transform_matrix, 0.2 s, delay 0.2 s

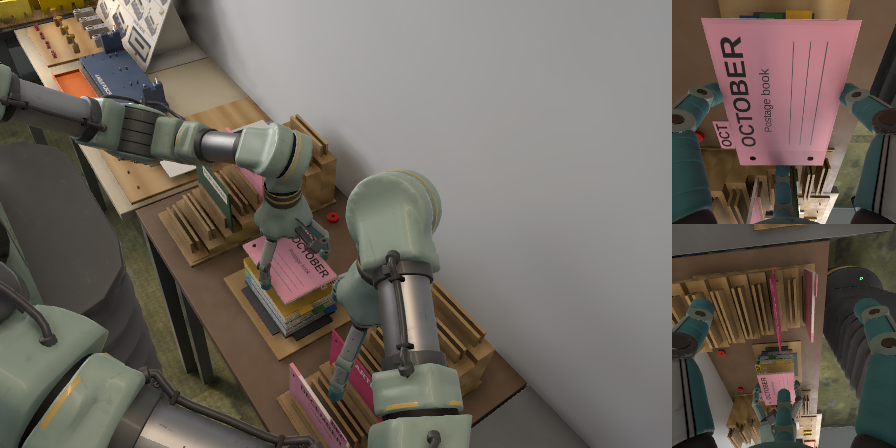R 417 -282 255, 0 0 -100, -81 59 0, 142, tips 0 -81 146, 71 41 146, -71 41 146. L 462 -1 109, 0 0 -100, -87 -49 -1, 118, tips 0 65 147, 59 -35 147, -58 -36 146. Base. Camera 137 -542 870, 43 53 -73, 81 -58 5
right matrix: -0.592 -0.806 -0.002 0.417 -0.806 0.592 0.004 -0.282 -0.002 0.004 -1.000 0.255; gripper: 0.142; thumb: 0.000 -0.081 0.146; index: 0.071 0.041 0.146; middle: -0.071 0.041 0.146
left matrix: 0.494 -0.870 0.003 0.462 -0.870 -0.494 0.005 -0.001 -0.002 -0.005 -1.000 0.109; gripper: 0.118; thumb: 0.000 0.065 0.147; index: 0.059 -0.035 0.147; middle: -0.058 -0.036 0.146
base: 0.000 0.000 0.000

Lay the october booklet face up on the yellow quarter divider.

right matrix: -0.592 -0.806 -0.001 0.417 -0.806 0.592 0.004 -0.282 -0.003 0.004 -1.000 0.255; thumb: 0.000 -0.086 0.145; index: 0.073 0.043 0.145; middle: -0.074 0.043 0.146
left matrix: 0.494 -0.869 -0.003 0.463 -0.869 -0.494 0.006 0.001 -0.007 -0.001 -1.000 0.104; gripper: 0.103; thumb: 0.000 0.052 0.148; index: 0.049 -0.028 0.148; middle: -0.048 -0.029 0.148
